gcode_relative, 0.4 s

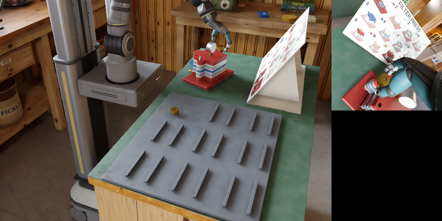R 439 180 123, 0 0 -100, 97 -26 0, 47, tips 13 10 104, 18 69 106, 3 69 105. Base. Camera 728 -1112 657, -32 77 -55, 92 38 -1

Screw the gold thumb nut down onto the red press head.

G91 G1 X-0.3 Y0.6 Z0.6 A0.0 B-0.3 C33.0 S46.9
